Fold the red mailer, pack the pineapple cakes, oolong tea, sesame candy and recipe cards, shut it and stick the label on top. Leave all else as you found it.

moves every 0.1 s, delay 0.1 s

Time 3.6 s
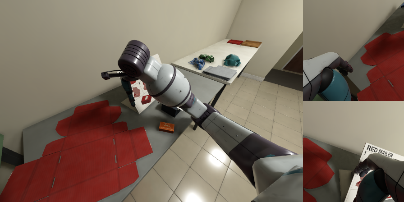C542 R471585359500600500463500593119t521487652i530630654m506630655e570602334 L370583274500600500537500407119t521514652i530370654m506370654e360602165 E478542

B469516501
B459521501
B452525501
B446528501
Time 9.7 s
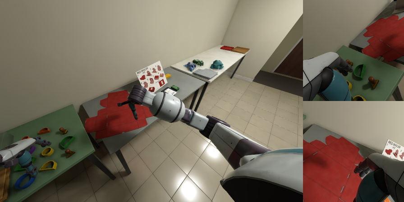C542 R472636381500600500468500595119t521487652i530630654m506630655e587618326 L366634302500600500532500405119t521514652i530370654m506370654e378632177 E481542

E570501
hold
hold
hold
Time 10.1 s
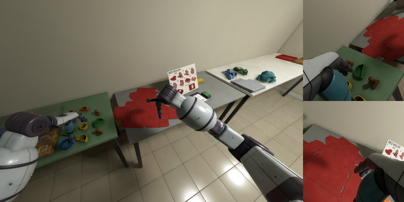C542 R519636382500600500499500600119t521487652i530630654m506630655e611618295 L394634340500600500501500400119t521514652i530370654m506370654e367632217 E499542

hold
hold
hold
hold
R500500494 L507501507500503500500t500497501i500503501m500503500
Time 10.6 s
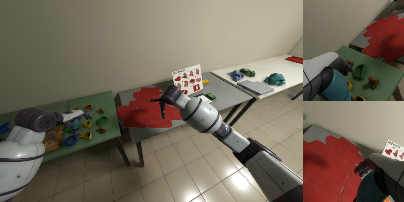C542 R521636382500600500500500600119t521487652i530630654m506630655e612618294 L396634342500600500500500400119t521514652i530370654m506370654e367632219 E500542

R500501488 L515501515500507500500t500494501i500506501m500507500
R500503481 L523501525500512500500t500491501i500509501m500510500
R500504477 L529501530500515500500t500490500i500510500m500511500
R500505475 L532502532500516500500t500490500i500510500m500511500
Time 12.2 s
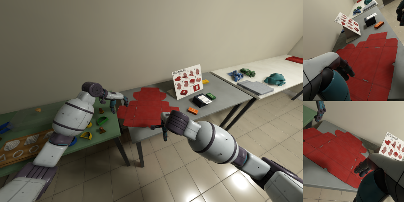C542 R521643343500600500500500600119t521487652i530630654m506630655e623625275 L442639388500600500429499429087t522496654i530389655m506389654e382628275 E500542

R499506475 L531512530500513499500
R499507474e505502488 L532513530500512499500
R498508475 L533515529501511500500
R498510476 L533515529501511500500
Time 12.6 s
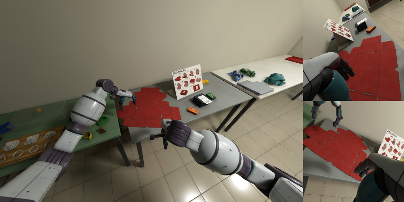C542 R521645333500600500501500600119t521487652i530630654m506630655e624627270 L456645400500600499418500443087t522496653i530389655m506389654e393626289 E500542

R497513476 L532516529501511500500
R497514478 L532513529501511500500
R496516479500500500500 L532513528501511500500
R496517479 L532514528501511500500
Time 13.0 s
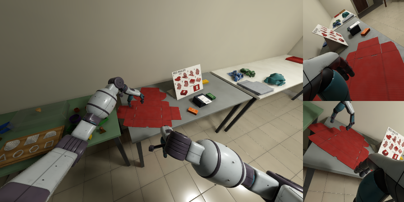C542 R519651322500600500501500600119t521487652i530630654m506630655e625630262 L470652414500600500409500459087t522496653i530389655m506389654e409620305 E500542

R496518480 L531516527501510500500
R496518481e502504487 L529519525501510500500
R495518481 L525525522501509500500
R495517480 L516534514
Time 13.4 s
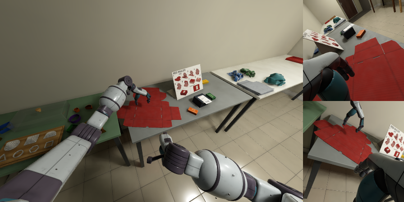C542 R518659314500600500501500600119t521487652i530630654m506630655e625632256 L482660424500600500404500473087t522496653i530389655m506389654e424613316 E500542

R495516480 L507540505501502500500
R496514483 L500535500
R497510489 L499525500
R499505495 L499512500
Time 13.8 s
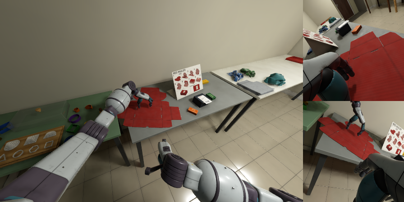C542 R516664308500600500501500600119t521487652i530630654m506630655e625634252 L484673426500600500403500475087t522496653i530389655m506389654e429614316 E500542

L500506500
hold
R500500500 L500500500
hold
L500501500
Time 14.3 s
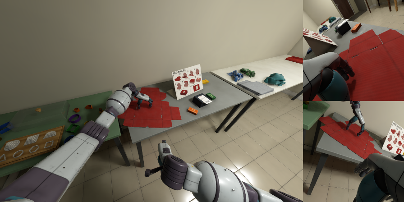C542 R516665307500600500501500600119t521487652i530630654m506630655e625634250 L484675426500600500403500475087t522496653i530389655m506389654e429615316 E500542

L500502500
L500503500
L500503500
L500503500
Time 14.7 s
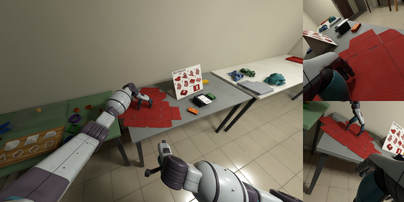C542 R516665307500600500501500600119t521487652i530630654m506630655e625634250 L484676426500600500403500475087t522496653i530389655m506389654e430615316 E500542

L501503500
L501503500
L500503500
L500504500
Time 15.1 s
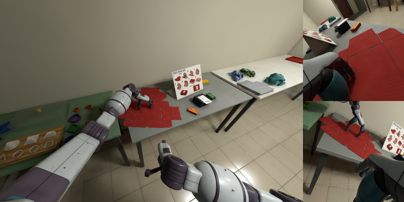C542 R516665307500600500501500600119t521487652i530630654m506630655e625634250 L484677426500600500403500475087t522496653i530389655m506389654e430615316 E500542

L500504500
L500504500
L499503501
L500504501
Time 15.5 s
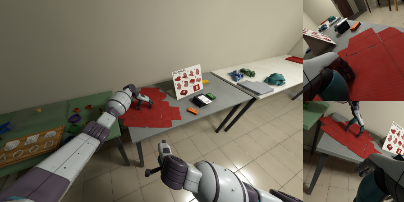C542 R516665307500600500501500600119t521487652i530630654m506630655e625634250 L484678426501600501403501475087t522496653i530389655m506389654e431615316 E500542

L500500500
Lm499499500
L499500501
hold
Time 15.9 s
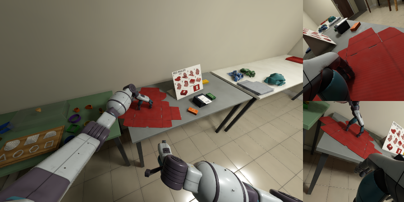C542 R516665307500600500501500600119t521487652i530630654m506630655e625634250 L484678426501600500403501475088t522496653i530389655m506388654e431615316 E500542

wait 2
Lm500500501
L500501500
L500502500
L500503500
hold
L500504500
Lm501499500
L501503498
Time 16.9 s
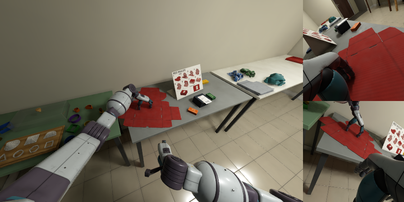C542 R516665307500600500501500600119t521487652i530630654m506630655e625634251 L484678426501600501403501475087t522496653i530389655m506389655e431615316 E500542

L503503495
L506503492t500499500
L508503488m500498500
L509503486
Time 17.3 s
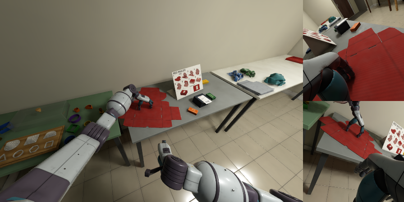C542 R516665307500600500501500600119t521487652i530630654m506630655e625634250 L485678425501600501403501475088t521496653i530389655m506389654e430616315 E500542

L509503486
L510503487
L510503487
L510503486
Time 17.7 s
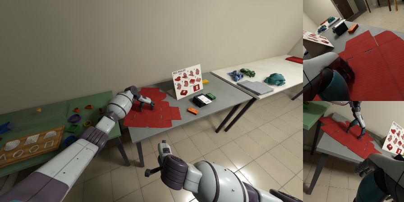C542 R516665307500600500501500600119t521487652i530630654m506630655e625634250 L489678420500600501403501475088t521496653i530389655m506388654e429621311 E500542

L509503486m501500501
L509504487t501499500
L510504487
L511504487
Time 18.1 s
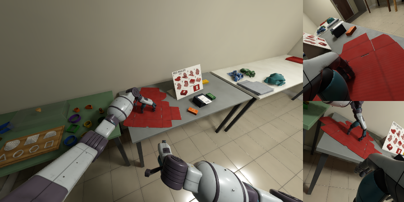C542 R516665307500600500501500600119t521487652i530630654m506630655e625634250 L493678415501600501403501475087t521496653i530389655m506388654e427624307 E500542

L511504487
L511504487
L511504487
L511504488
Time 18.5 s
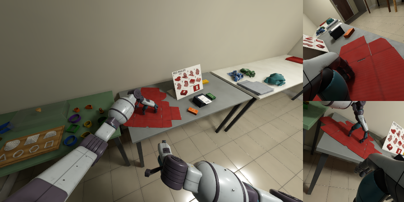C542 R516665307500600500501500600119t521487652i530630654m506630655e625634250 L498678410501600501403501474087t521496653i530389655m506389655e427628304 E500542

L511504488t501499500
L512504488m500498500
L512503488
L510504489
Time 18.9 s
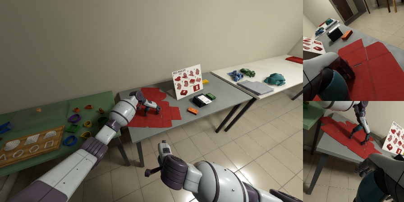C542 R516665307500600500501500600119t521487652i530630654m506630655e625634250 L502678405501600501403501474087t521496653i530389655m506389654e428631301 E500542

L508503492t502499500
L505503495
hold
hold
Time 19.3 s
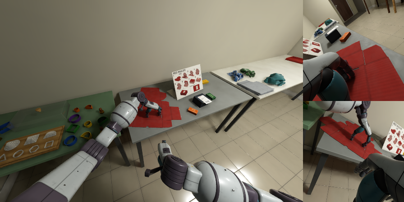C542 R516665307500600500501500600119t521487652i530630654m506630655e625634250 L505678403501600501403501475087t522495653i530389655m506388654e428632300 E500542

L500504499t499500500m500500501
Lt499503500i500495499m500499500
Lt498515499i500480494m500489498
Lt501532492i500466486m500470490
Lt501540484i500460479m500459483
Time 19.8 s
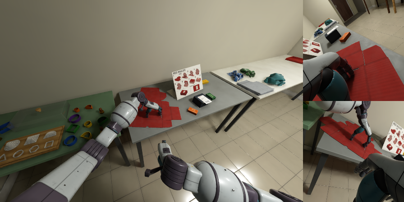C542 R516665307500600500501500600119t521487652i530630654m506630655e625634250 L505679402501600501403501475116t521510652i530370649m506377652e428632300 E500542

Lt503532481m500463480
Lt497519485i500484488
L500500499t499508491
Lt499503495
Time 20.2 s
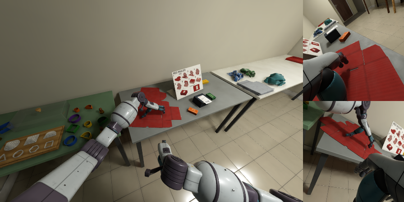C542 R516665307500600500501500600119t521487652i530630654m506630655e625634250 L505679402500600501403501475119t522542634i530342632m505341633e428632300 E500542

hold
hold
L498501503
L494501507
L491500513
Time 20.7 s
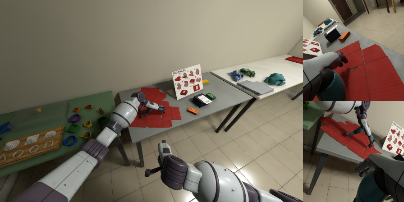C542 R516665307500600500501500600119t521487652i530630654m506630655e625634250 L504679403500600501403500475119t522544630i530340630m505340632e428631301 E500542

L488501518
L487501521
L486502520
L487501520500500501500
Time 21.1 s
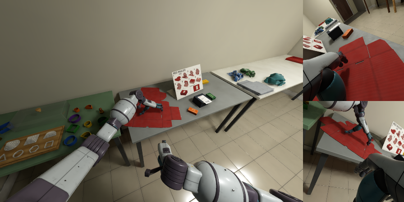C542 R516665307500600500501500600119t521487652i530630654m506630655e625634250 L498680411500600500403500475119t522544630i530340630m505340632e429626306 E500542

L487501520
L488502520500500500500
L487506519
L490509515
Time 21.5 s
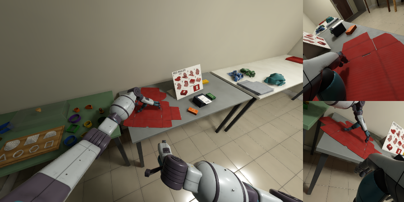C542 R516665307500600500501500600119t521487652i530630654m506630655e625634250 L494681418500600500403500475119t522544630i530340630m505340632e431622310 E500542

L494511508
L499508503
hold
hold
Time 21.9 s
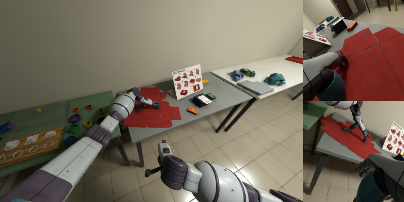C542 R516665307500600500501500600119t521487652i530630654m506630655e625634250 L492684422500600500403500475119t522544630i530340630m506340632e434619313 E500542

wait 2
L500501500
L500502500
L500503500
L500504499
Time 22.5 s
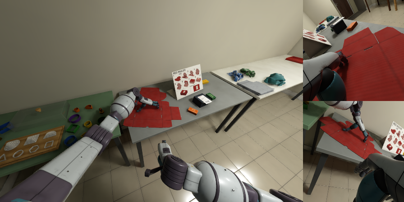C542 R516665307500600500501500600119t521487652i530630654m506630655e625634250 L492684422500600500403500475119t522544630i530340630m506340632e434619313 E500542

hold
L500503500
Lm501500500
L500503500
L502503498t500501499
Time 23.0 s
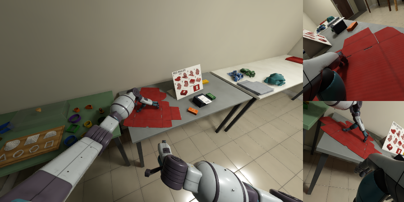C542 R516665307500600500501500600119t521487652i530630654m506630655e625634250 L492685422501600500403501475119t521544630i530340630m506340631e434619313 E500542

L504503495
L506503491
L508502487t501500500
L510502485m501502502
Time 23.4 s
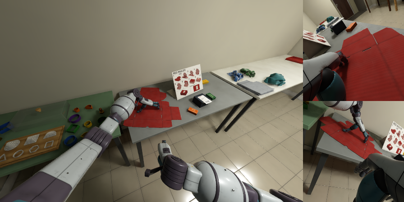C542 R516665307500600500501500600119t521487652i530630654m506630655e625634250 L494685419501600500403501475119t520545629i530340630m505338630e433622310 E500542

L510503485
L510503486t502500500
L510503486m502502502
L508503487
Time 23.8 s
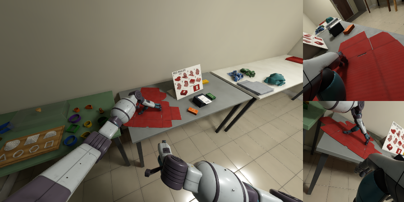C542 R516665307500600500501500600119t521487652i530630654m506630655e625634250 L497685414501600501403501475119t521545629i530340630m505339631e432625307 E500542

L506503490m502503502
L503503494t501499501
Lm502503502
hold
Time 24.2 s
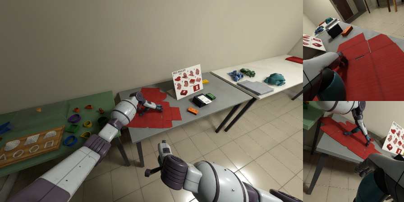C542 R516665307500600500501500600119t521487652i530630654m506630655e625634250 L500685411501600501403501475119t522545629i530340630m506339631e431628305 E500542

hold
R503498510500499500500 L498498500
R507496521500498500500 L496492501m502503502
R512493534500496500500 L493485503m501503502
R514492540500495500500e515480518 L492479504t499500500m499500499
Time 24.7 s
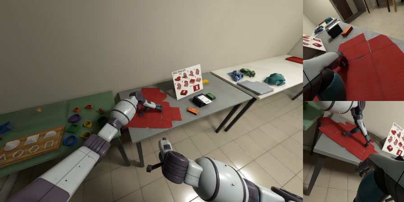C542 R518664313500600500499500600119t521486652i530630654m506630655e626633252 L499683410500600500403500475119t522545630i530340630m507341633e430628305 E500542

R516492543500495500500 L489480505499499501500m499498499
R516492543500496501500 L486482506499497500500
R515492544500496501500e512480517 L481487508500495500500
R515491545500495501500 L478491509500493500500
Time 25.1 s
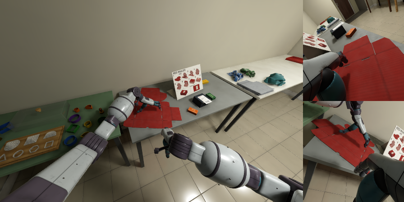C542 R525660333500600499491501600119t521486652i530630654m506630655e633623261 L492674413500600500404500471119t521544630i530340630m506340632e426625306 E500542

R514491545501495500500 L478493510500492500500m499500499
R515492544501495500500 L478495511500491500500
R516492544501495501500 L478495511500491500500
R517492544500495501500e506483516 L478496510500491501500
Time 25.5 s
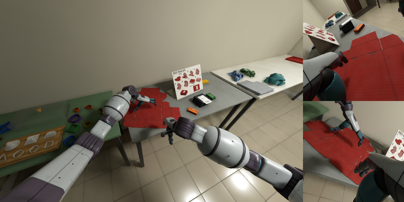C542 R530657349501600500485500599119t521486652i530630654m506630655e635618267 L484672417500600500408500461119t521544630i530340630m506340631e423625306 E500542

R516494545500495501500 L479497510500491501500
R515495545501495500500 L478497511500490500500
R516497545501495500500 L477496512500490500500
R516498545501495500500 L477497511501491500500
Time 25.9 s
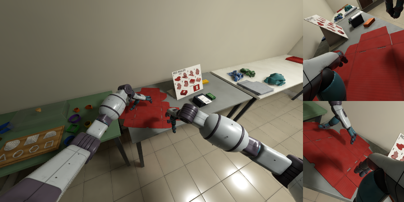C542 R537655367500600500477501597119t521486652i530630654m506630655e636612273 L475670421500600499414499449119t521544630i530340630m506340631e419624305 E500542

R516500545500495501500e498490516 L478498511501491501500
R515502544501495501500 L478498511500491500500
R516505544501495500500 L477498512500491500500
R516508543501495500500 L477498512500491501500
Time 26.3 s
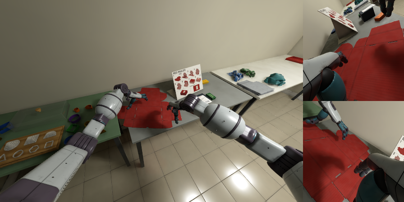C542 R543655385500600499470500595119t521486652i530630654m506630655e635608280 L466669426500600499421499438119t521544630i530340630m506340631e416623305 E500542

R516510543501495500500 L477498511500491501500
R514511543501495500500 L477498512501491500500
R513511542501495500500e486495520 L478498511501490500500
R512511543501495500500 L479498510500490500500
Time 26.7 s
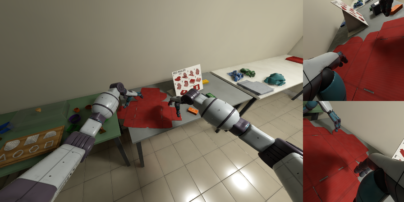C542 R550659406500600499462501593119t521486652i530630654m506630655e629606290 L456668431500600499432499427119t521544630i530340630m506340631e413621306 E500542

R513510543501495500500 L479498511500491501500
R514511542500494500500 L478499511500491501500
R515510542500494500500 L479499512501491501500
R513510541501495500500 L480497511501491500500
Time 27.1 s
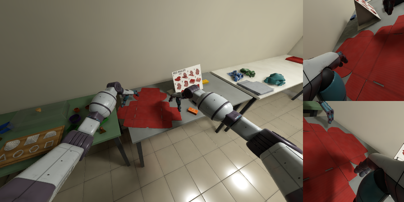C542 R555663421500600499455501589119t521486652i530630654m506630655e623605297 L448668435499600499441499419119t521544630i530340630m506340631e412620307 E500542

R510508533501497500500 L483498508500493500500
R507506523501498500500 L487498506500495500500
R504503512 L494498503
R501501504501499500500
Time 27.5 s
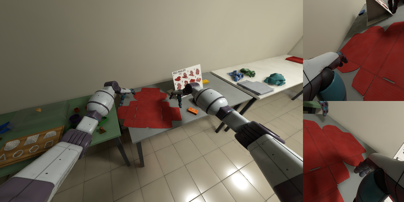C542 R559666433499600499451500587119t521486652i530630654m506630655e614603306 L442667439500600499448499414119t521544630i530340630m506340631e411618307 E500542

L501500499500500501500
hold
L500500500
hold
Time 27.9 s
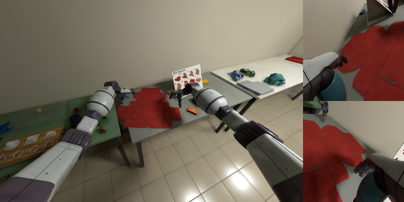C542 R559666434500600500451500587119t521486652i530630654m506630655e613603307 L442666439499600499449499414119t521544630i530340630m506340631e411618308 E500542

hold
Lt506497503i500499500
Lt541471514i502494498m500497502
Lt574431508i505489495m500484501
Lt577392484i506489494m501476497
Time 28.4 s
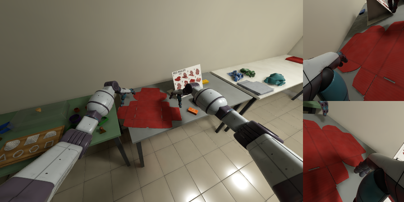C542 R559666434500600500451500587119t521486652i530630654m506630655e613603307 L442667439499600499448499414119t545531640i531336629m505337632e411618308 E500542

Lt537374457i506490492m501477494
Lt486390450i503493494m501490497
Lt465432467
Lt472473489i499503504m500503503
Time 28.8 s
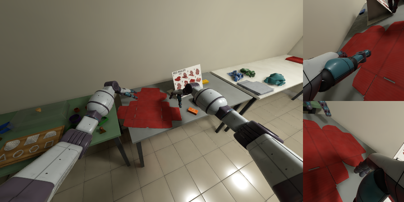C542 R559666434500600500451500587119t521486652i530630654m506630655e613603307 L442667439499600499449498414050t598388594i537323620m506312628e411618308 E500542

Lt488503508i492529525m499523516
Lt491525517i487568538m499588522
Lt479543518i491600529m501623482
Lt464554505i496587510m503601449
